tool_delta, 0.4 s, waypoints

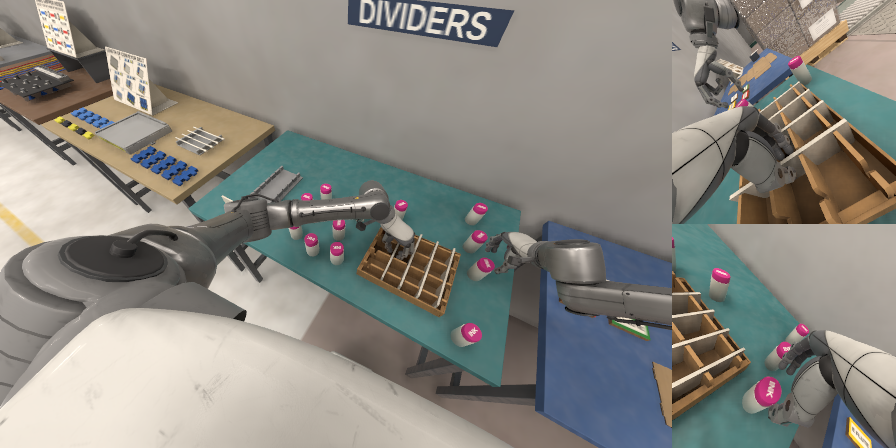R 480 611 316, 0 100 -1, 18 1 98, 55, tips 13 15 134, 26 86 135, 7 86 135, -11 44 71. L 200 673 376, 5 100 -2, -86 5 50, 19, tips 16 -33 134, 26 -68 136, 7 -68 135, -11 -45 63. Base. Camera 735, 0 81 59, 100 0 0

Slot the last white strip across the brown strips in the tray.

R501503500499500500501t500500500i500500500m500500500r499500500 L503516452500500494502t500501500i500498500m500499500r500502508 B500500500
